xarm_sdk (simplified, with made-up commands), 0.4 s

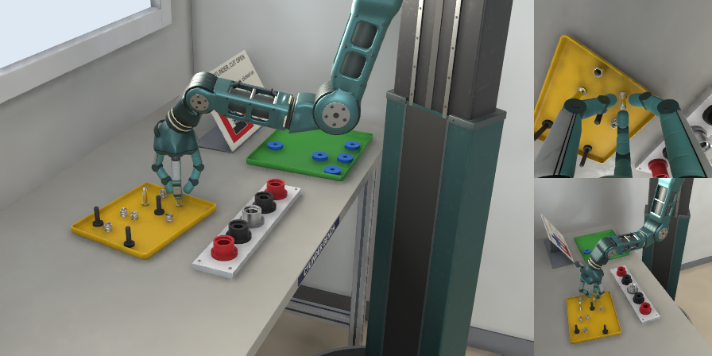R 354 -307 866, 0 0 -100, -44 90 0, 22, tips 0 -19 152, 17 10 152, -16 9 152. Base. Camera 1043 892 1576, -55 -71 -45, -79 61 1
arm.set_servo_cartesian([353.5, -306.6, 865.9, -179.9, 0.0, -154.1])
arm.set_gripper_position(124)
arm.move_thumb(0.0, -19.4, 152.1)
arm.move_index(16.5, 9.5, 152.4)
arm.move_middle(-16.3, 9.4, 152.4)
base.move(0.0, 0.0, 0.0)

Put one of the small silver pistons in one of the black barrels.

arm.set_servo_cartesian([353.5, -306.6, 864.8, -179.9, 0.1, -154.1])
arm.set_gripper_position(63)
arm.move_thumb(0.0, -13.8, 152.2)
arm.move_index(10.9, 5.9, 152.5)
arm.move_middle(-10.6, 5.7, 152.6)
base.move(0.1, 0.0, 0.0)
